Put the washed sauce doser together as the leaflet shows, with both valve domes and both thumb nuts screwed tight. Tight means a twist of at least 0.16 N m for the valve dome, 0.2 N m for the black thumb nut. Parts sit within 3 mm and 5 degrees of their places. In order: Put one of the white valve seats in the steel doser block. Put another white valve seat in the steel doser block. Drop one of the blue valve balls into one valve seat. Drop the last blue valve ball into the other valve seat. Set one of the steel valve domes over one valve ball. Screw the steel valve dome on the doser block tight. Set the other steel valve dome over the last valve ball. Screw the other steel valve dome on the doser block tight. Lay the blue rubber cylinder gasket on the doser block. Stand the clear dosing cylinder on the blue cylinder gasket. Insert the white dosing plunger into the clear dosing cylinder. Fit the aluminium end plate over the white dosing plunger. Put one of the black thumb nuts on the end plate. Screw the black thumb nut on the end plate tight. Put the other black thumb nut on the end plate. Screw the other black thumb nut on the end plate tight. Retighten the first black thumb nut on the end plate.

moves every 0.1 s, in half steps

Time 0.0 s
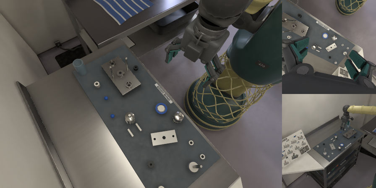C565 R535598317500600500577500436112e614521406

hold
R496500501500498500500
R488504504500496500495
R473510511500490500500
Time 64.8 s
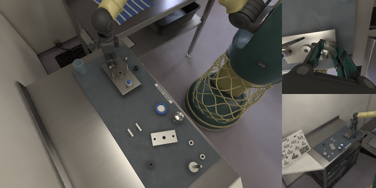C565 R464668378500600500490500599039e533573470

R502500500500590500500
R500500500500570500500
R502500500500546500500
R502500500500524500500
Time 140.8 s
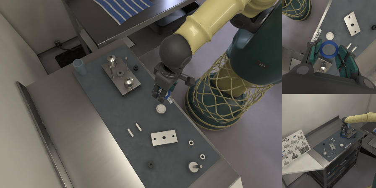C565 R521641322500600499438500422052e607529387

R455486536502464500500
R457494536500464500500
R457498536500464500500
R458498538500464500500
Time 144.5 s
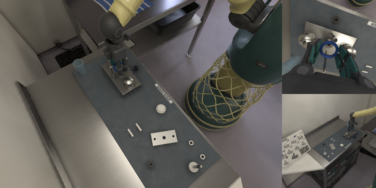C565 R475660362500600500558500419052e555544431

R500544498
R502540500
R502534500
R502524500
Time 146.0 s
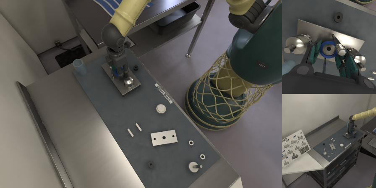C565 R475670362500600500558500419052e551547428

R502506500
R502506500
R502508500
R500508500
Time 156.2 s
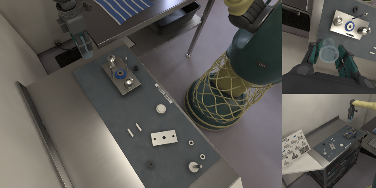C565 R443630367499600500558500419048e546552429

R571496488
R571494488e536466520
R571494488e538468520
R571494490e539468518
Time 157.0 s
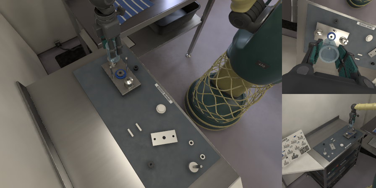C565 R473631363499600500558500418048e562538436

R522558496
R508564499
R502566502
R500566502
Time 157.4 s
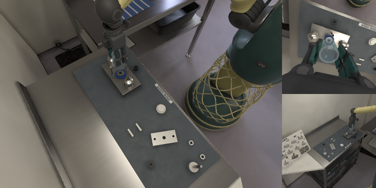C565 R476644363500600500558500418048e560540435

R502562500e477518494
R502554498
R502538500
R502522500
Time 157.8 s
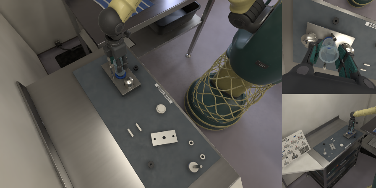C565 R476656363500600500558500418048e556543433

hold
hold
R500498500
hold
hold
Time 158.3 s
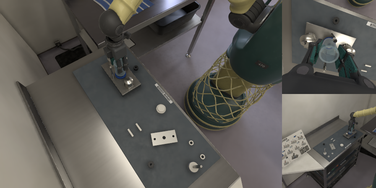C565 R476657363500600500558500418048e556543433

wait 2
R502500498
hold
R500502498
R500504498
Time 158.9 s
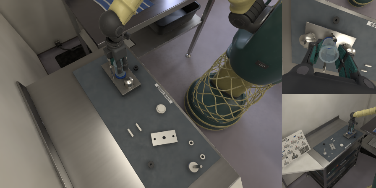C565 R475658362500600500558500418048e556543432

hold
hold
hold
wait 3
R502502500
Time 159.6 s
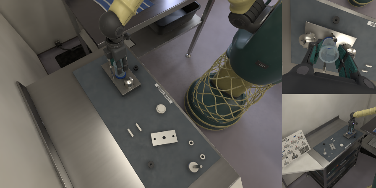C565 R475658362500600500558500418048e555544432

hold
R502504500
R502504500
R502506498
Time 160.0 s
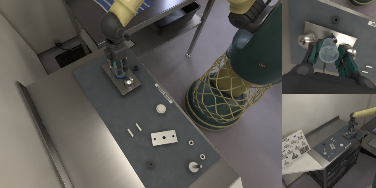C565 R476660362500600500558500418048e555544432

R502506498
R502504500
R500504500
hold
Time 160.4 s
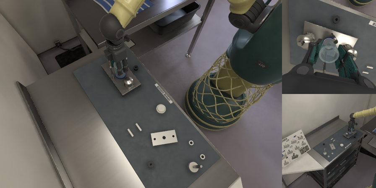C565 R475661362500600500558500419048e555544431

hold
hold
hold
R500502500500500500515
R500502500500500500512
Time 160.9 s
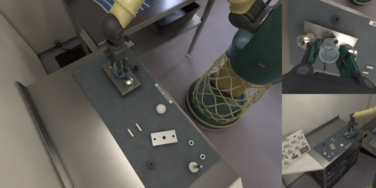C565 R475661362500600500558500418062e554544432

hold
hold
hold
hold
R502488500
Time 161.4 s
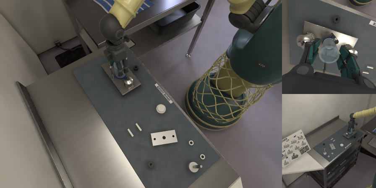C565 R475661362500600500558500418060e554544432

R502474500
R502452500
R502434498
R509418490e524480512
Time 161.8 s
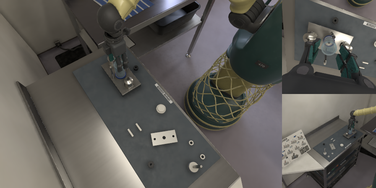C565 R475650362500600500558500418060e558542433

R521416478500496500497
R537440453500490500500
R551474431502486500500
R557496417502484500500
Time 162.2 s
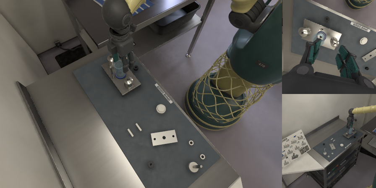C565 R483639353500600500563500422057e563538431

R557502419500484500497
R560502421500484498500e508498464
R559500419500484498500e506500464
R557500419498484500500
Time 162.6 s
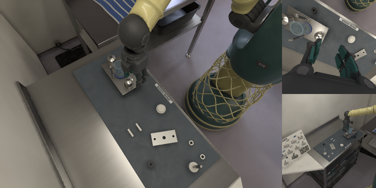C565 R497640333500600501573500432054e566537421

R555500420498484500496
R557498419500482500500
R555500418500482498500
R555504416498484498500
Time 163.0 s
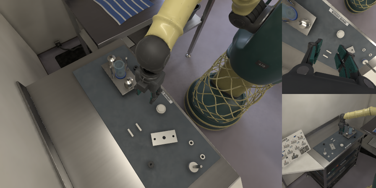C565 R508640316500600501581500442050e569537411

R557504415498484500496
R559502417500484500500e510510450
R561498419500484500500
R560500421500484498500
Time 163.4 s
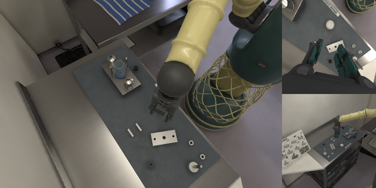C565 R521640298500600501588501452046e572539399

R558500421498484500497
R558502421498484500500
R558500421498484500500
R556500422500484498500
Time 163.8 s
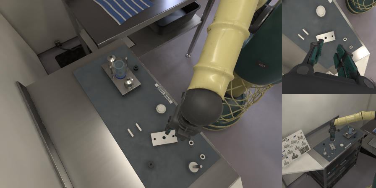C565 R534640281500600500593501463043e576541387

R557502419500484498496
R557504417498482500500
R555504418498482500500e513526443
R555504418500484500500e510530441
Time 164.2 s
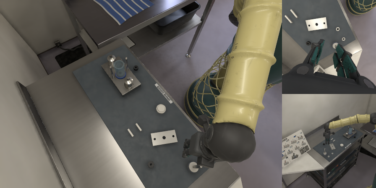C565 R544641265500600500596500473039e579546374

R552514420500486500495e514532441
R542542436498488500500
R532570458498492500500
R515578481
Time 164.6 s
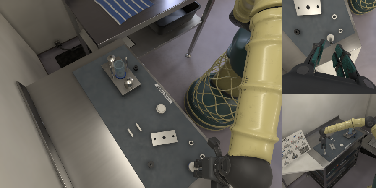C565 R554651251500600501598501482034e582553362

R505574495
R500552502
R501534504
R500514502
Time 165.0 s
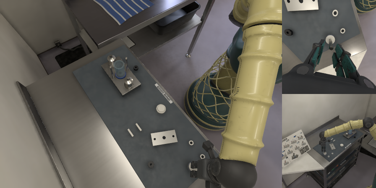C565 R554661251500600500598500482034e581557359

hold
hold
hold
R500500502
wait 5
R500500500
hold
hold
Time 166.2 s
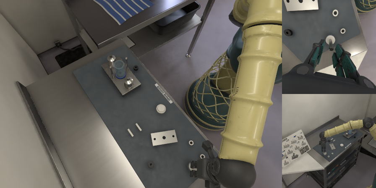C565 R554662251500600500598500482034e581557359

R500500500500498500486
hold
hold
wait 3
R500500502500500500480
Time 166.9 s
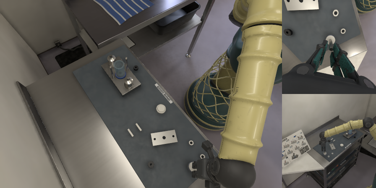C565 R554662251500600500599500483020e580557359

hold
hold
hold
hold
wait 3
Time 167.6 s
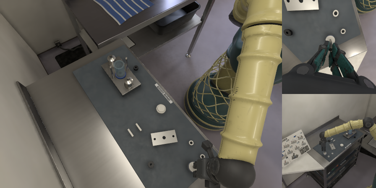C565 R554662251500600500599500483011e580557359

R502490500
R502478500
R502456500
R502438500
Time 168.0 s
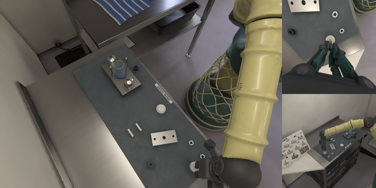C565 R554656251500600500599500483011e581555360

R502422500
R500416502
R493414509
R486420523500498500500e493480534
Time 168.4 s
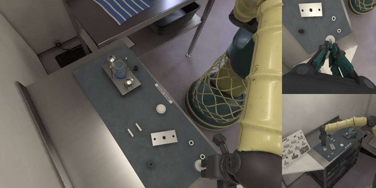C565 R553638253500600500599500483011e584550364

R470438541500494500500e479478546
R455462560502492498500e473478555
R449478569500490498500e469478560
R451488573500490500500e470480564
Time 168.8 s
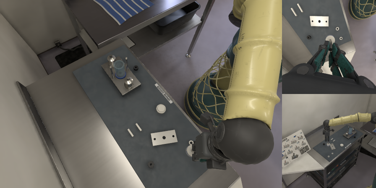C565 R545631264500600500599500489011e578545376

R453488571502490502500e472482562
R453490569502490500500e471486558
R452488567500490500500e473488559
R453486569500492500500e474490561
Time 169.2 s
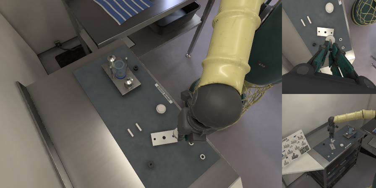C565 R535629279500600499600500496011e572542390

R451484571502490500500
R449484571502490500500
R447490572502490500500
R447490572500490500500
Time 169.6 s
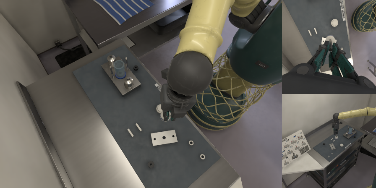C565 R522626296500600500600500504011e566541403

R449490569500490500500
R449490569500490502500
R450490567502490502500e473506559
R453490569502490500500e473508559
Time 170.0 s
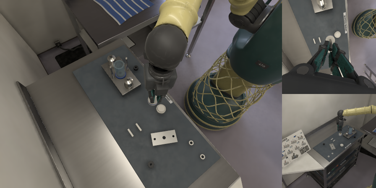C565 R511624311500600500599500512011e561541417

R451490569500490500500e477508559
R451488569500492500500
R451486571502492500500
R449486571502490500500
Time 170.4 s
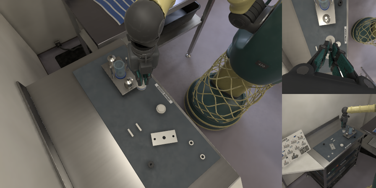C565 R502622325500600500598500518011e556543430

R449488571500490500500
R449486571500490502500
R451486569500490502500e483516556
R453488569502490500500e481520554
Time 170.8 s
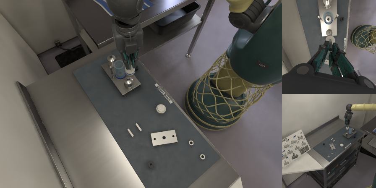C565 R489619342500600499596500526011e553546442

R451488571502490500500
R451492569500490500500
R454508564500492500500
R460528553502492502500
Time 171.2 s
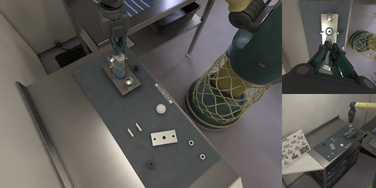C565 R479620357500600499594500533011e549550453

R475548533
R490558512e482520513
R500546500500500500500
R502526498
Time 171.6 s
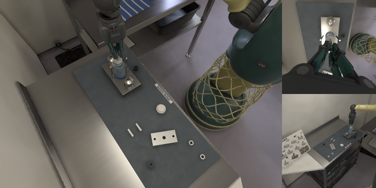C565 R476630359500600500594500534011e545554456

R504510499
R504502499
hold
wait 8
R504498497
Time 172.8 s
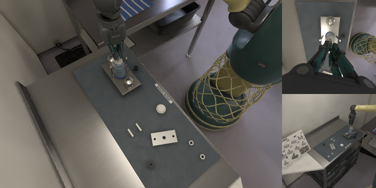C565 R476631359500600500594500534011e545555456

hold
R502500498
R502502500500500502500
R504502499
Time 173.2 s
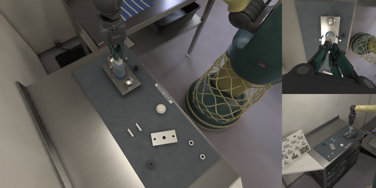C565 R476632359500600500594500534011e545554456

R504502499
hold
R502500500498500500500
R502500500
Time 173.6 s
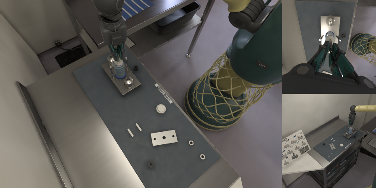C565 R477632359499600500594501534011e545554456

R504500499
hold
R502498498
hold
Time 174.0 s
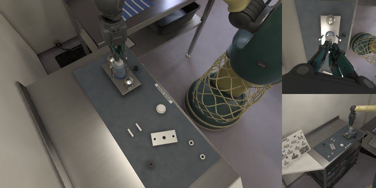C565 R477633359499600499594501534011e545554457

hold
hold
R500500500
hold
R500500500
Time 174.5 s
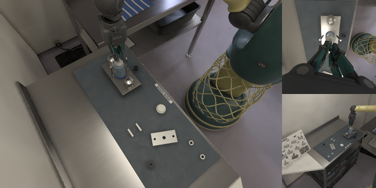C565 R477633359499600499594501534011e545555457

R500500498500500502500
R500502500
R502504500
hold
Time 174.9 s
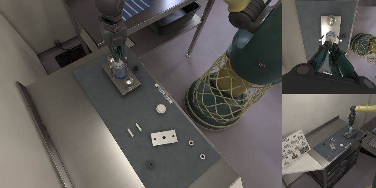C565 R476634359498600499594502534011e545555457

R502502500
R502504500
R502504500
hold
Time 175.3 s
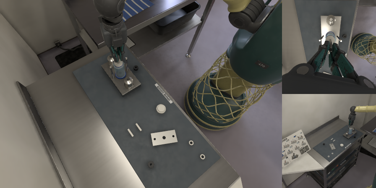C565 R476635359499600499594502534011e545555456

hold
hold
R502502500
R502506500
R502510500
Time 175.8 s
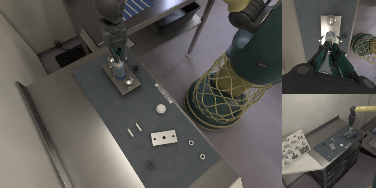C565 R477636359499600499594502534011e545555456

R502512500
R502514500
R502514500
R502516500
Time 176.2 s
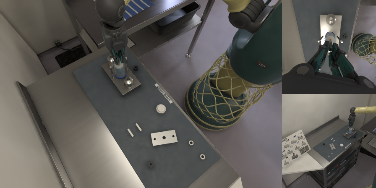C565 R477639359499600499594502534011e544556456

R500516500
R500514500
R502512500
hold
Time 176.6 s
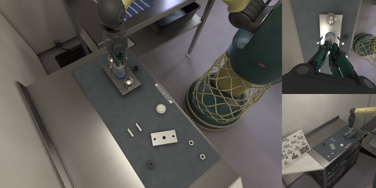C565 R477643359499600499594502534011e543556456

hold
R502498500
hold
hold
R502504498
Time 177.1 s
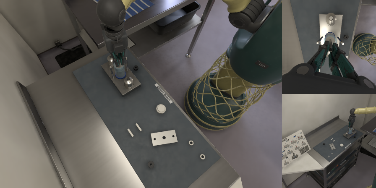C565 R477643359499600499594502534011e543556456

R502510498
R502514500
R500516500
R502516500
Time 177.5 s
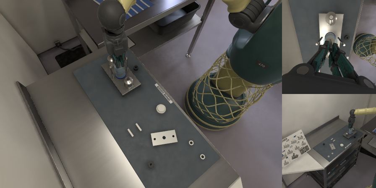C565 R477646359499600499594502534011e543557456

R502516500
R502516500e492510501
R502514500
R502512500
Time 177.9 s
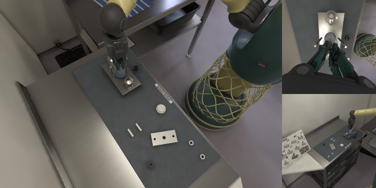C565 R477650359499600499594502534011e541559456

R502508500
R502506500
R502504500
hold
hold
